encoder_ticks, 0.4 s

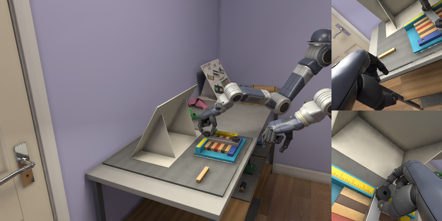R joints -22 46 -14 61 -21 -85 55, 613 -6 82, 0 0 -100, 92 -40 0, 16, tips 13 25 124, 17 67 126, 7 45 63, -10 43 56, -22 42 51. L joints 15 -4 14 136 27 -91 -26, 374 258 146, 17 -2 -99, -98 14 -17, 26, tips 15 -19 124, 15 -75 125, 7 -44 74, -10 -40 66, -22 -39 59. Torso joints 633. Base. Camera 617 1178 596, 15 -94 -32, -99 -15 -4
1796,2570,1890,2740,1811,1086,2676,16,13,25,124,17,67,126,7,45,63,-10,43,56,-22,42,51,2220,2006,2206,3594,2352,1010,1754,26,15,-19,124,15,-75,125,7,-44,74,-10,-40,66,-22,-39,59,633,0,0,2048

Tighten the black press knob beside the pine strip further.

1794,2573,1891,2735,1808,1084,2685,28,15,14,124,18,78,125,7,44,66,-10,42,58,-22,41,53,2220,2006,2205,3594,2352,1010,1754,26,15,-19,124,15,-76,125,7,-44,74,-10,-40,66,-21,-39,59,633,0,0,2048
